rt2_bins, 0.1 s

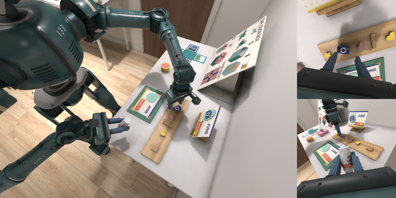R 389 -30 105, 58 70 -42, 77 -64 0, 29. L 523 191 56, -1 0 -100, -52 -86 1, 52. Base. Camera 589 -162 634, -28 46 -84, 86 50 -2

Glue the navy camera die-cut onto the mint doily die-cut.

0 128 128 128 128 128 128 192 132 129 127 128 129 133 133 128 128 128
